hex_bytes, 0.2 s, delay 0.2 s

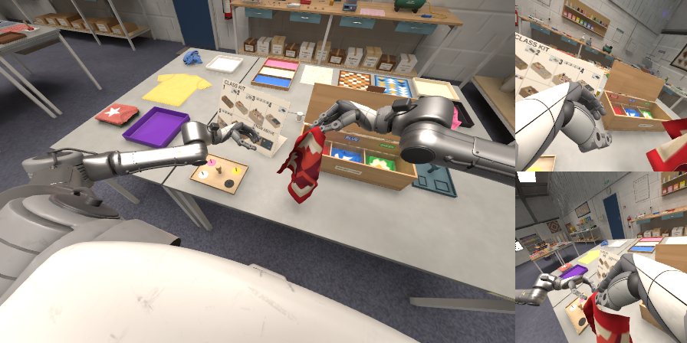R 169 336 388, -80 60 -8, -15 -7 99, 0, tips 17 44 135, 21 57 136, 7 50 135, -12 52 131. L -10 496 494, 82 53 -22, -26 0 -97, 36, tips 14 -25 134, 25 -77 135, 7 -77 135, -11 -77 132. Base. Head 20 54. Camera 740, 0 82 58, 100 0 0

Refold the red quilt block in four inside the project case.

7A38347AE7DF7A386CFFF800800800800800800800800800800800800803801803800800800A77800800800800800800800800800800800800800800800800800
